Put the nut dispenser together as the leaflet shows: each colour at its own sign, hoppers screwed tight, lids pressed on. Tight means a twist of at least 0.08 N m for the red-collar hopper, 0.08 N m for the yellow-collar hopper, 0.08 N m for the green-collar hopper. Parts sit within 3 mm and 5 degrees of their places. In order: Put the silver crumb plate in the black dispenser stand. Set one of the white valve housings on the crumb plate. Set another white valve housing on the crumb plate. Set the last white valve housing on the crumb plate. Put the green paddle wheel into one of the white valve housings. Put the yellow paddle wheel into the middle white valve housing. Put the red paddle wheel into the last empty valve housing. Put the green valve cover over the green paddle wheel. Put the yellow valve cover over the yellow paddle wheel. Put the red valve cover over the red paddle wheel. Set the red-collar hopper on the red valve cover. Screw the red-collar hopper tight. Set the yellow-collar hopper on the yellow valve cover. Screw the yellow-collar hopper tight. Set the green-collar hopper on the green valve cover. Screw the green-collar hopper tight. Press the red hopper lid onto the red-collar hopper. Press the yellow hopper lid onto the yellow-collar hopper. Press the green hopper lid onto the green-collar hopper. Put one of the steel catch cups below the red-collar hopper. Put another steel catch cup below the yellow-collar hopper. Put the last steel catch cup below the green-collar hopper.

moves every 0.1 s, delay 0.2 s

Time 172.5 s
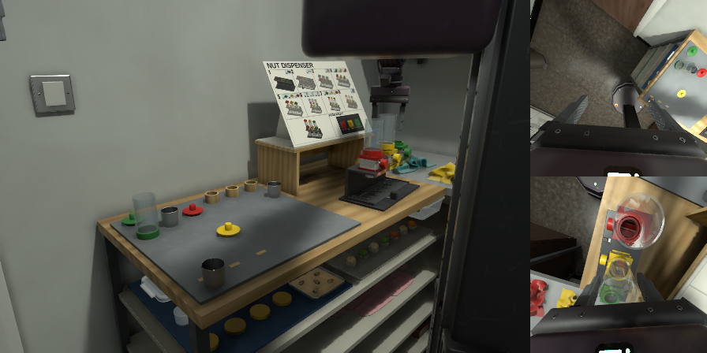C517 R591549534500600500405500532065e594426478 L408492360500600500532500595110e450416299

hold
hold
R501499499500500500496
hold
hold
R501498499500517499500e506506498
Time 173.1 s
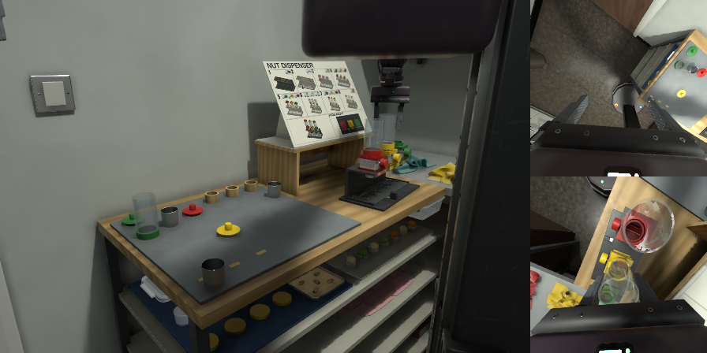C517 R591549534500600500403500525054e594426478 L408492360500600500532500595110e450416299

R501498499500534499500
R502499499501544500500
R502500498501549500500
R501499498500551500500
R501499498500552500500
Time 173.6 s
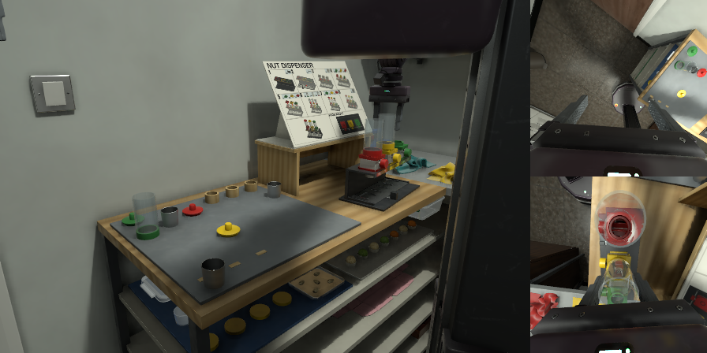C517 R591549534500600500423500563054e597428477 L408492360500600500532500595110e450416299

R501500499500552500500
R500500499500552500500e510516495
R500499498500551500500
R501499498500551500500
R501499499500552500500
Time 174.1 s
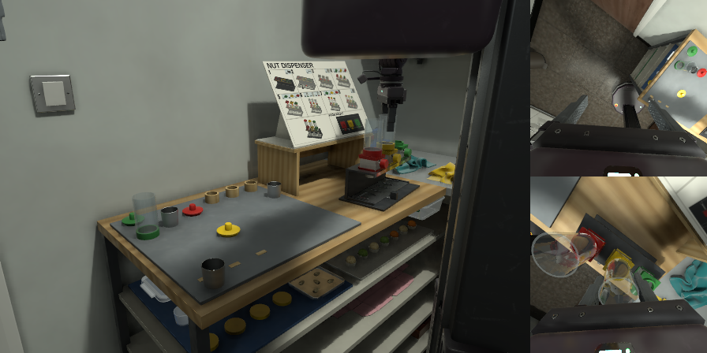C517 R591550534500600500511500599054e603435473 L408492360500600500532500595110e450416299

R500499499500552500500
R500499499500551501500e505518498
R501499499500552501500
R501500499500552500500
R500500499500552500500
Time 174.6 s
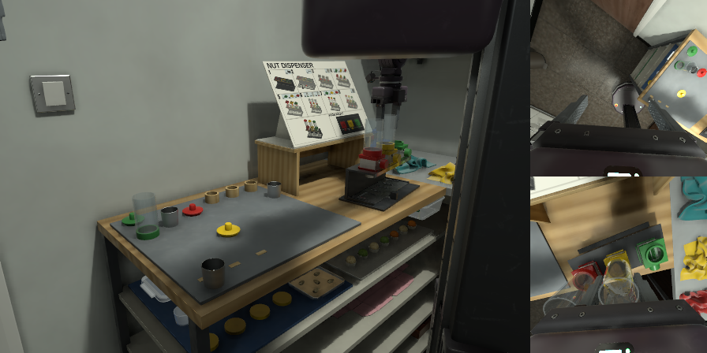C517 R591550534500600500589500546054e608443471 L408492360500600500533500595110e450416299

R500500499500552500500e504518497
R500500499500551500514
R500500499501547501511
R501499499501537501500
R501499499500508501500
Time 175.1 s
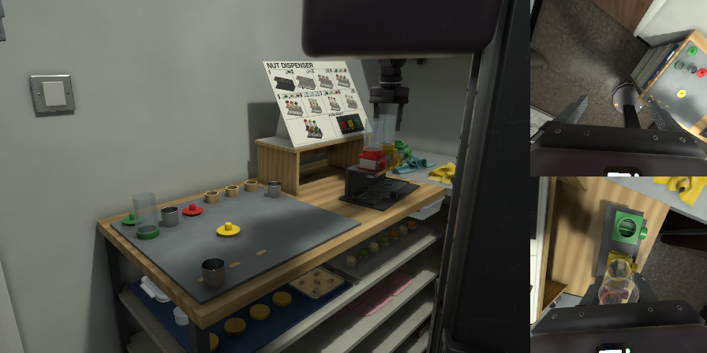C517 R591550534501600499587499451054e610452469 L408492360500600500532500595110e450416299

R500499499500476500500
R500499499501457500500
R500499498500450500500e497489504
R501499498500449500500
R500499499500448501500
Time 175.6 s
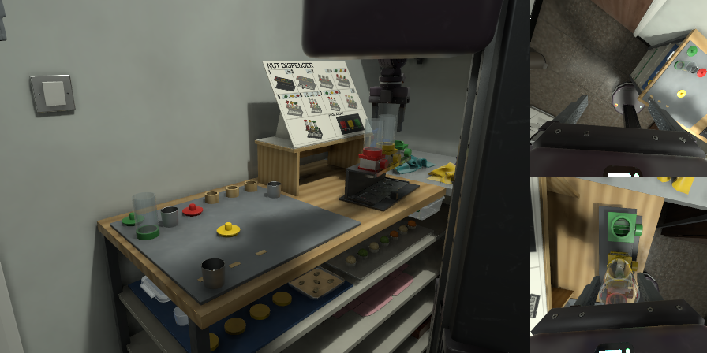C517 R591550534500600500589500455065e610451469 L408492361500600500532500595110e450416299

R501499498500448500500
R501499499500448500500
R500499499500448500500
R500499498501449500500
R501499498501449501500e494488504
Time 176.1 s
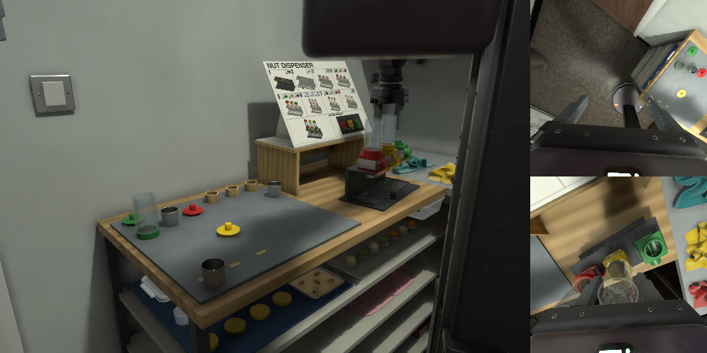C517 R591550534500600499587500550065e607443471 L408492360500600500532500595110e450416299

R501498498500448500500
R501499498500448500500
R500500498500448500500
R501499499500448500500e491490506
R501499499500449500500
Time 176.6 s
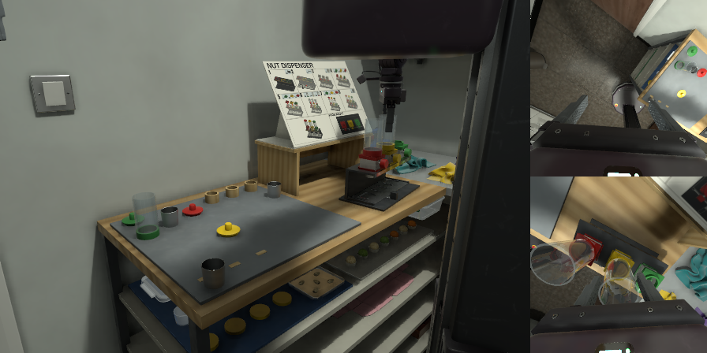C517 R591550534500600500506500600065e603435474 L408492360500600500532500595110e450416299

R501499499501449500500
R501499498501449500486
R501499498500452500500
R500499499500459500500
R500499499500476501500
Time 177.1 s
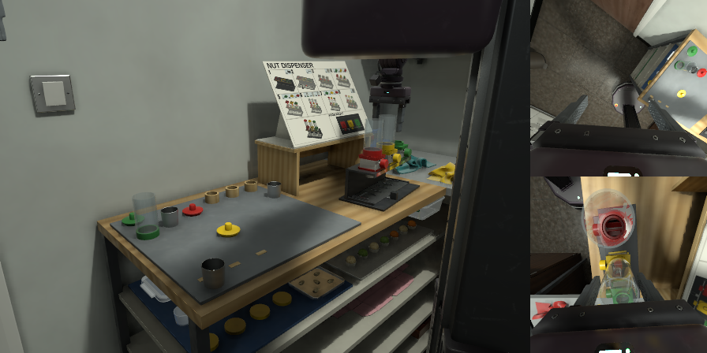C517 R591550534501600500420500560065e597428477 L408492360500600500532500595110e450416299

R501499499500495501500
R502499499500516500500
R501499499500533500500
R501499499500544500500e512512495
R501499498500550500497
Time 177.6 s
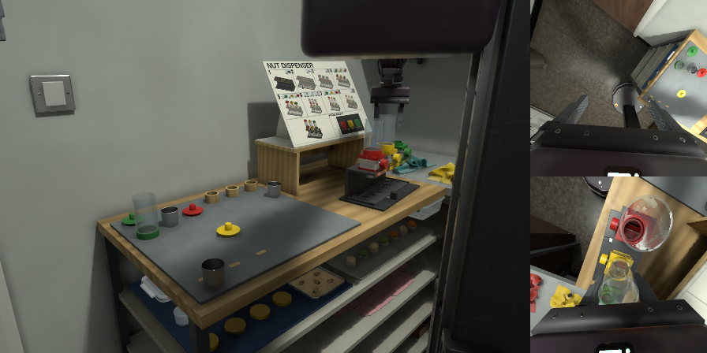C517 R591550534500600500406500535054e595427478 L408492360500600500532500595110e450416299

R501500498500551500497
R501500498500552499497
R500499499500552499500
R500500499500552500500
R501500499500552500500e509516495
